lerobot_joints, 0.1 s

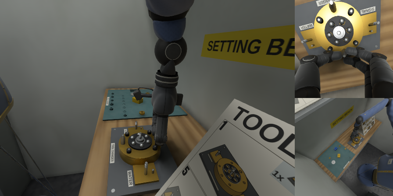R joints 123 60 -126 123 -73 11 96, 616 -373 58, 0 5 -100, 59 81 4, 4, tips 0 -16 158, 15 13 161, -15 9 159. Torso joints 617. Camera 394 -649 328, 49 79 -37, 86 -51 5
{"j1.pos": 123.4, "j2.pos": 59.6, "j3.pos": -126.0, "j4.pos": 123.4, "j5.pos": -73.4, "j6.pos": 10.9, "j7.pos": 96.1, "grip.pos": 3, "thumb_x.pos": 0.0, "thumb_y.pos": -15.6, "thumb_z.pos": 158.5, "index_x.pos": 15.2, "index_y.pos": 13.4, "index_z.pos": 160.7, "middle_x.pos": -15.2, "middle_y.pos": 9.0, "middle_z.pos": 159.5, "t1.pos": 616.9}

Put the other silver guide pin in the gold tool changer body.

{"j1.pos": 123.1, "j2.pos": 59.6, "j3.pos": -126.0, "j4.pos": 123.4, "j5.pos": -73.2, "j6.pos": 10.6, "j7.pos": 96.1, "grip.pos": 0, "thumb_x.pos": 0.0, "thumb_y.pos": -13.3, "thumb_z.pos": 157.4, "index_x.pos": 15.2, "index_y.pos": 10.1, "index_z.pos": 159.5, "middle_x.pos": -15.2, "middle_y.pos": 9.0, "middle_z.pos": 159.4, "t1.pos": 616.9}
